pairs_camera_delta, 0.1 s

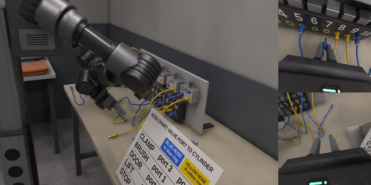R -76 78 1124, 62 56 55, 42 35 -84, 30. L 75 52 1499, 61 59 53, 39 35 -85, 14. Base. Camera 687, 3 -93 -37

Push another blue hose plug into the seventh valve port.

R: position x=-1 y=+0 z=+0 | L: position x=+15 y=+12 z=+12 rotation rx=+0.0 ry=-1.2 rz=-0.5 grip=-14
